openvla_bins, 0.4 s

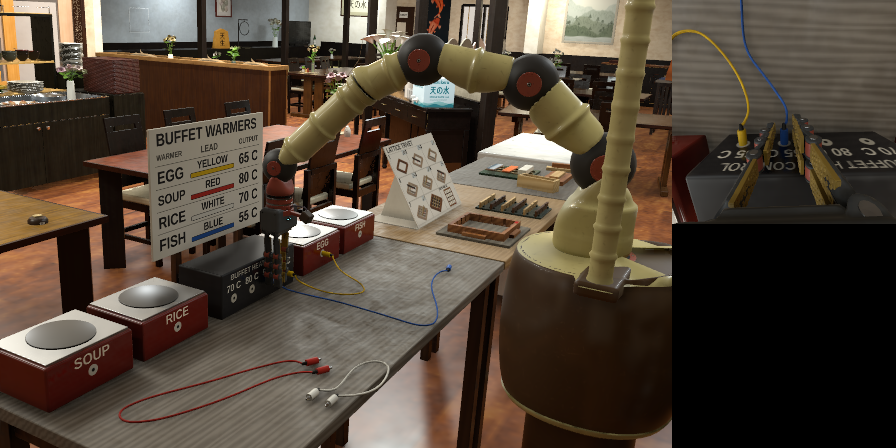R -143 128 1720, -4 96 28, -48 23 -85, 27. Base. Camera 674, 4 -96 -28

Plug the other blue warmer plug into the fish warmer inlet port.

138 107 117 129 131 130 53 128 128 128
